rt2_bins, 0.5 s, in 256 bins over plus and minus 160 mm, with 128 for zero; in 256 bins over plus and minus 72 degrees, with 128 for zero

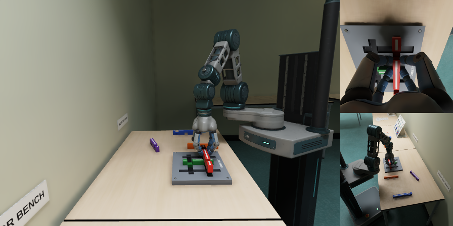R 414 -25 65, 0 2 -100, -32 95 2, 28, tips 0 -23 157, 24 0 157, 0 24 157, -23 0 157. Base. Camera 896 685 409, -40 -89 -20, -91 41 -3

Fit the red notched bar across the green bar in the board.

0 128 128 118 129 127 128 235 128 128 128 128 128 128 128 128 128 128 128 128 128 128 128
